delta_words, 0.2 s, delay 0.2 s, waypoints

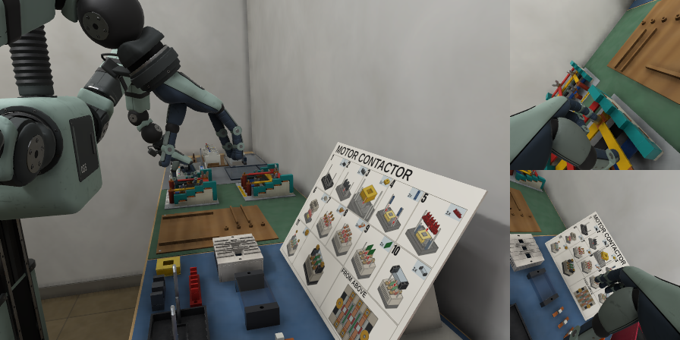R -81 91 479, -1 100 0, 89 1 46, 81, tips 13 -10 103, 18 89 104, 3 90 105, -11 90 102. L -261 314 1187, 1 100 0, -98 1 -20, 34, tips 12 -9 104, 13 -75 105, 6 -37 62, -9 -34 55. Base. Camera 394, -1 23 97, 100 4 0

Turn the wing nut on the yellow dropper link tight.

R right 0 tipaway 0 L right 13 away 28 tipaway 0 close 4t500500500i499508500m500500500r500500500 B500500501
